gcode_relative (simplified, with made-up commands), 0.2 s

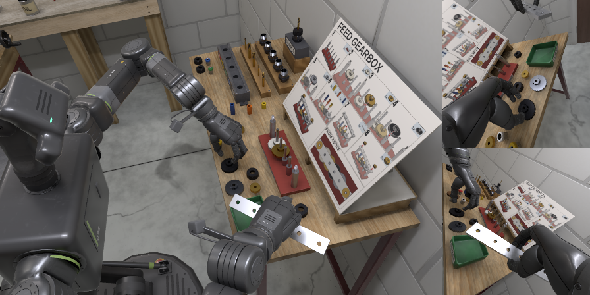R 508 -107 138, 25 28 -93, 62 69 37, 26, tips 15 25 124, 23 66 126, 7 67 124, -10 43 56, -22 42 51. L 438 173 54, 0 0 -100, -82 57 0, 31, tips 15 -24 125, 24 -69 125, 6 -70 125, -9 -40 66, -21 -39 59. Base. Camera 404 -448 782, 2 67 -74, 98 -14 -10

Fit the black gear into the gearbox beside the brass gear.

T1 G91 G1 X0.0 Y0.0 Z0.0 A0.0 B0.0 C0.0 S11.5
T1 M100 (thumb) -0.9 -0.9 1.0
T1 M100 (index) 0.6 0.9 0.0
T2 G91 G1 X-0.3 Y-0.8 Z-5.3 A0.0 B0.0 C0.0 S30.8
